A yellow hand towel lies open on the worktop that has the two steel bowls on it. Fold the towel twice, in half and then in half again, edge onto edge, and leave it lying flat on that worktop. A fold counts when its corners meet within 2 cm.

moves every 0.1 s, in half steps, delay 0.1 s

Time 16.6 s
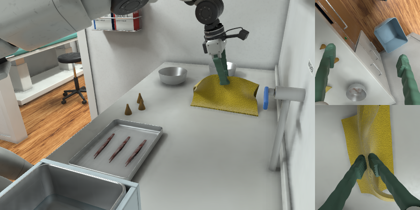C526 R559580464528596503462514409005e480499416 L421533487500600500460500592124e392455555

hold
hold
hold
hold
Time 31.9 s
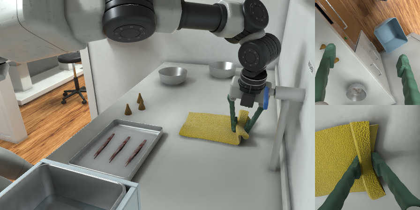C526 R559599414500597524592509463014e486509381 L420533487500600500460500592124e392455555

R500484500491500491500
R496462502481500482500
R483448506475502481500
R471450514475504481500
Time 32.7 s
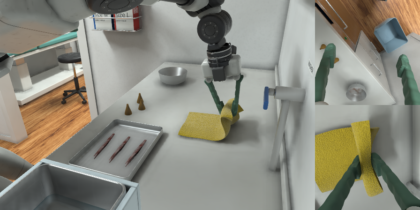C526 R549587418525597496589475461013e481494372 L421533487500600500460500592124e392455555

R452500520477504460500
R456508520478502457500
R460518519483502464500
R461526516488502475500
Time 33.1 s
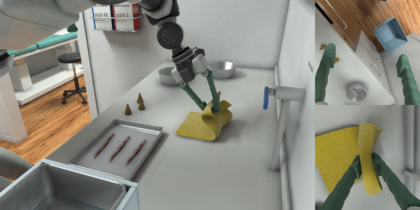C526 R539587422552583480576445466013e480490376 L420533487500600500460500592124e392455555

R467532513493502485500e508508549
R474530510e505508535
R485518505e502504519
R492508502
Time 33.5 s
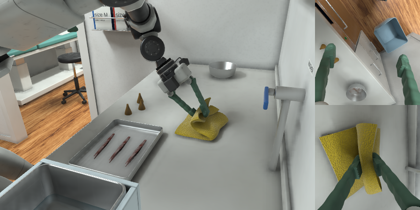C526 R533593425559577477570436467013e482492385 L421533487500600500460500592124e392455554

hold
hold
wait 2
R500500500500500500513
hold
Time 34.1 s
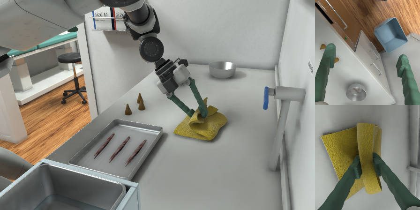C526 R532594425559577477570437467013e482492386 L421533487500600500460500592124e392455555

hold
hold
hold
hold
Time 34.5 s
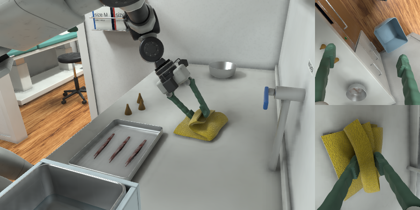C526 R532594425559577477570437467026e482492386 L421533487500600500460500592124e392455555

R502498499500500500516
R507490497501500502500
R505482497
R491480504
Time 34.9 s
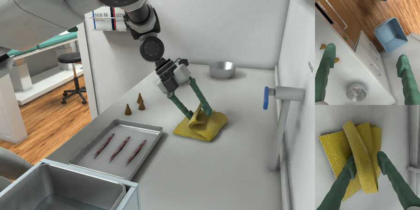C526 R533593425558578477570437467042e481491385 L421533487500600500460500592124e392455555

R475478512e487466519
R464474517e482454528
R456468518501500506505e483460515
R455462517506500517500e483464482
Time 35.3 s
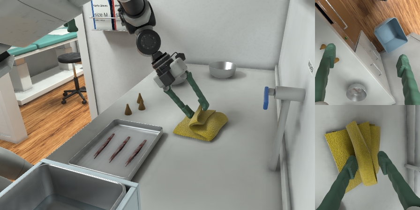C526 R529588427559578477570437467042e479485388 L421533487500600500460500592124e392455555

R467460515509500529516
R492466517515498542500
R515476522517498547510
R536488525518498547500e501504493
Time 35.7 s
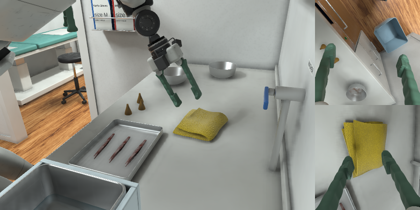C526 R522580430543589483581454464058e476480381 L420533487500600500460500592124e392455555

R545498525516498543505
R545508521515498537500e512520536
R540520510513498533500e518532543
R534522502513498527500e516530543
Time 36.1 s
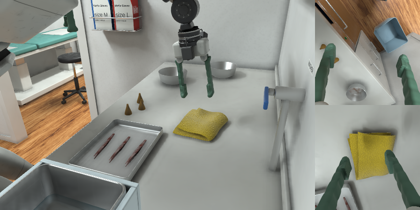C526 R530579435512599494591487461070e478482385 L421533487500600500460500592124e392455554

R521514501507500515500e509522524
R507504501502500504500e503508505
hold
hold
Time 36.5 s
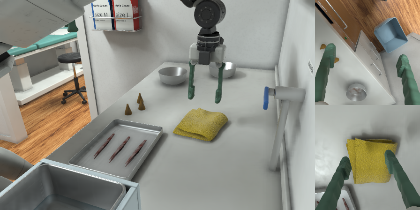C526 R535582436499600500592501462070e480487391 L421533487500600500460500592124e392455554

R517502490499500498476
R534506484499500498460
R542512481502500499460
R537518480502500499460
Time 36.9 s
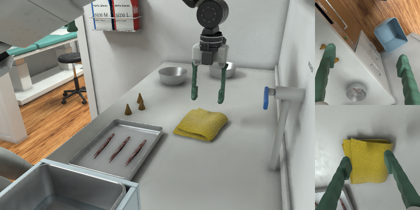C526 R538583434500600500592500462063e480488392 L421533487500600500460500592124e392455555

R532526483499500498462
R523532487
R510534493
R500534496
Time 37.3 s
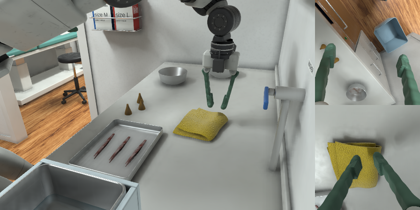C526 R545588430500600500593500462019e482493395 L421533487500600500460500592124e392455555

R496528497e507520481
R496520500e506518484
R490512498e503510479
R483506497e499496474
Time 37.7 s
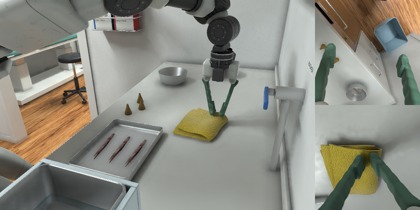C526 R545594430501600500593499462012e483497393 L421533487500600500460500592124e392455555

R478502495e497492470
R475500494
R475500494
R479498497
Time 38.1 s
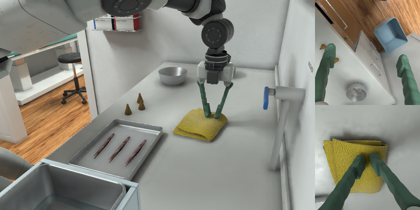C526 R540595429501600500593499462012e483496387 L421533487500600500460500592124e392455555

R486500498
hold
hold
R500500500
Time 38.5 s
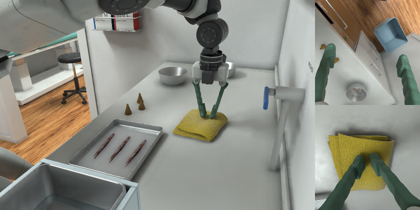C526 R537594428501600500592499462012e483495384 L421533487500600500460500592124e392455555

hold
R497504499
R495510498
R492510497
R488506499503500501500
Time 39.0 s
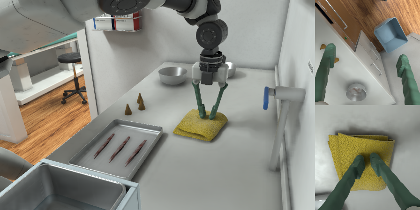C526 R537595428500600500592499462012e483496383 L421533487500600500460500592124e392455555

R481502498
R477500498
R478500495
R480502496
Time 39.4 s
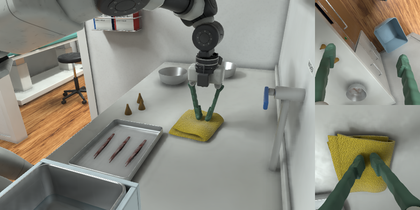C526 R533596428500600501592500462012e482495379 L421533487500600500460500592124e392455555

R488502497
hold
hold
hold
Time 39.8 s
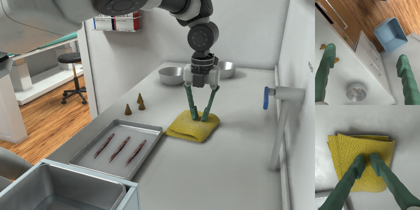C526 R531596427500600501592500462012e482495377 L421533487500600500460500592124e392455555

R506502504
R512502507
R519500513
R521502517
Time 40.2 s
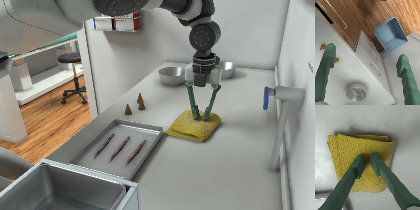C526 R532596428500600501593500462012e482495378 L420533487500600500460500592124e392455555

R522502523
R520502524
R515500524
R513502518
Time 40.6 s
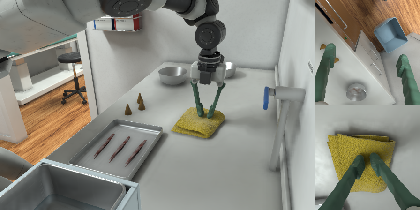C526 R536596433500600501592501462012e483497386 L421533487500600500460500592124e392455554

R507502510
hold
hold
hold
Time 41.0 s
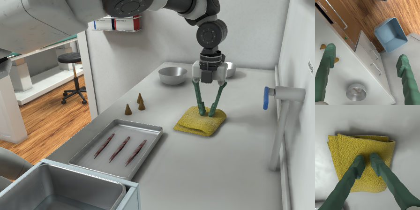C526 R538596435500600501592500462012e483497389 L421533487500600500460500592124e392455555

hold
R500492500
R498480501
R494466507499500498500
R488460517500502500500
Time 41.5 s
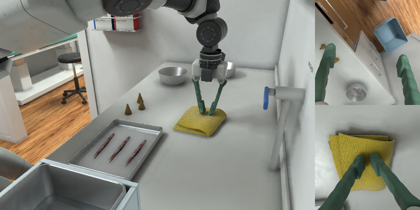C526 R538594435500600501593500462012e483496389 L421533487500600500460500592124e392455555

R475466532503506505500
R465480543505510511500
R456490547504514514500
R449498548506516517500
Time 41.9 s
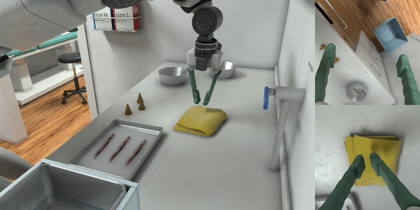C526 R533587441497600503591504458012e482493391 L421533487500600500460500592124e392455555

R448502549508516516500e501502511
R452506549507516515500e498496505
R461516540504510509500e501504506
R473528528e504514505
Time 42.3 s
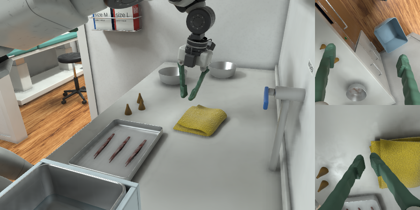C526 R522587451487599508584515448012e482493393 L421533487500600500460500592124e392455555

R487522515
R497508504
hold
hold
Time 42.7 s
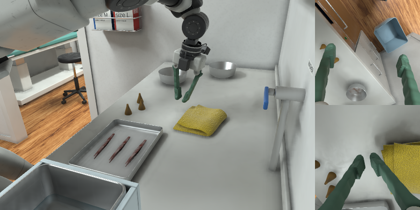C526 R519591455486599509583517447012e483495394 L421533487500600500460500592124e392455555

R500516500501500502500
R502534499
R504540498501500502500
R505532497
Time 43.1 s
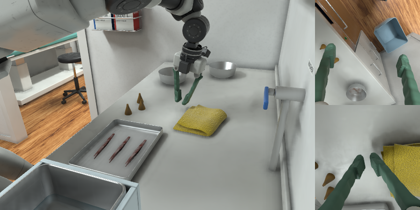C526 R519595455485598509583518447012e483497394 L421533487500600500460500592124e392455555

R510518493
R514504491
R518498492
R518498492
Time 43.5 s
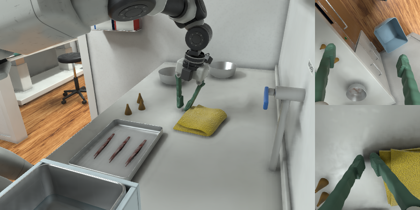C526 R521599454484598510583518447012e484500395 L421533487500600500460500592124e392455555

R518498492
R518498492
R517498490
R515498491
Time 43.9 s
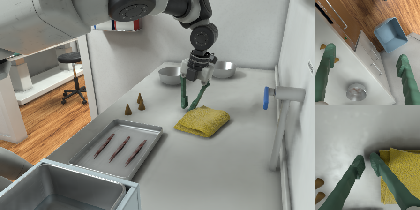C526 R525599452484598510583518447012e484500396 L421533487500600500460500592124e392455555

hold
hold
R495494503
R487486506
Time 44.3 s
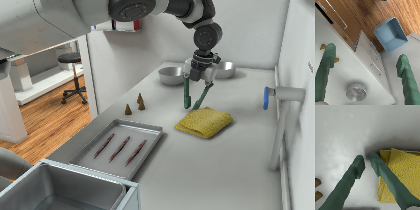C526 R527598451484598510583518447012e484500397 L421533487500600500460500592124e392455555

R488476508
R492466506
R500458500
R507456492500498500500
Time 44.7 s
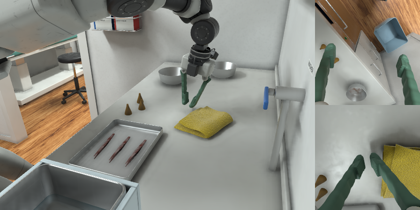C526 R524594452485598510583518447012e483497396 L421533487500600500460500592124e392455555

R519466484497494493500
R529482478492488484500
R536494472487484477500
R540500468486484475500
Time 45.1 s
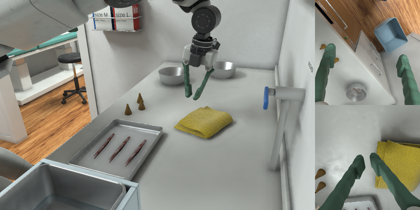C526 R528587449490599507586512451012e482492396 L421533487500600500460500592124e392455555

R546502465488484475500
R549504464490486478500
R548506466494492487500
R546508470
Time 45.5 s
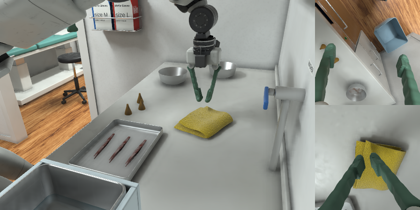C526 R537587441507600498592493461012e481490395 L421533487500600500460500592124e392455555

R529506482499500498500
hold
R500500500
hold
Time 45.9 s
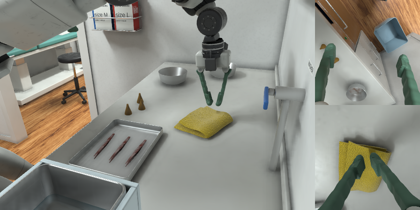C526 R544588437509600497592491462012e481491395 L421533487500600500460500592124e392455555

R498500501500500500536
R494502501500504500500
R490504502502510499540
R487504501504512498540
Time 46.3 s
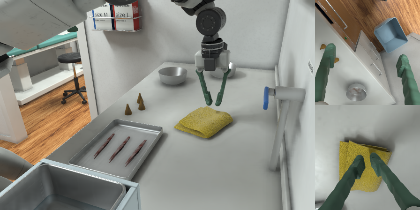C526 R543588437509600497592490461013e481491395 L421533487500600500460500592124e392455555

R487504500502510499540
R486502502502510499540
R486504504502512499540
R487504501502512499540
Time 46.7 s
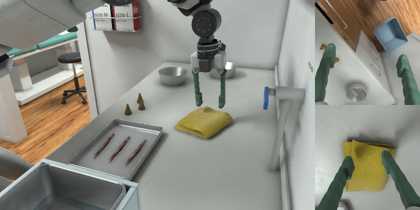C526 R540589438510599497588490454065e481491391 L421533487500600500460500592124e392455555

R487506501502510499539
R491516500502506499500
R497528499
R500532500
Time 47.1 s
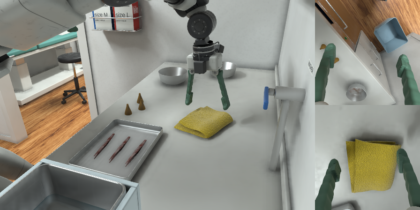C526 R538591438511599498584490447118e482492389 L421533487500600500460500592124e392455555

R501528502
R500522500
R500514500500500500492
R495506503
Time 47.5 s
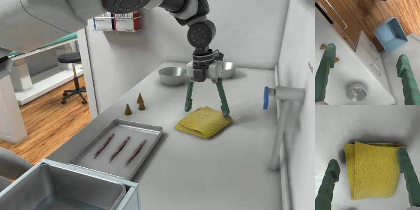C526 R538597438510599498584490447118e483496389 L421533487500600500460500592124e392455555

R491500504499500498484
R488498503
R488498503499500498484
R488498503498500496500
